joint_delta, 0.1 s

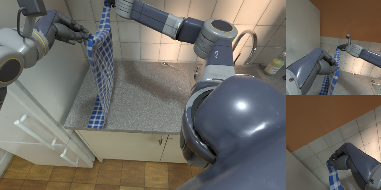R joints 54 93 -84 68 24 -45 136, 747 -445 527, 91 16 -38, 24 -96 16, 0, tips 16 40 125, 22 53 127, 2 47 126, -12 47 122, -28 49 109. L joints 0 72 -48 94 38 -61 69, 499 -191 552, 8 -79 -60, -90 20 -39, 0, tips 14 -40 125, 21 -52 126, 5 -52 126, -12 -47 122, -27 -49 109. Torso joints 816. Camera 90 -52 763, 47 -42 -77, -67 -75 0

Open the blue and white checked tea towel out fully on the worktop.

R531500476519522500470500t504538479i497477490m503490494r500500500l500501500 L487483465508479515494500t505462480i498521490m500512493r500499500l500500500 T502
